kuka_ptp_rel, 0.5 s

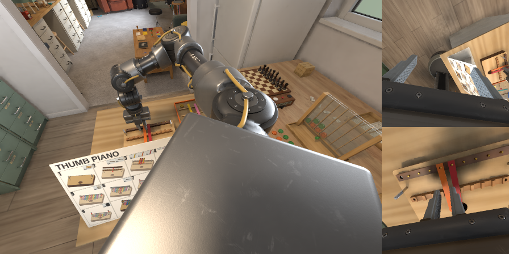R joints 88 51 -108 99 -70 -5 9, 494 -388 878, 0 0 -100, -78 -62 0, 19. L joints 127 -11 -143 43 -84 67 129, 624 108 1250, 0 0 -100, 0 -100 0, 110. Torso joints 780. Head -66 52. Camera 81 -69 1469, 25 -56 -79, -91 -41 0

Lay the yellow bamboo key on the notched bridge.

R: PTP_REL {A1 1.66, A2 5.97, A3 2.08, A4 2.54, A5 -3.30, A6 0.77, A7 12.85}
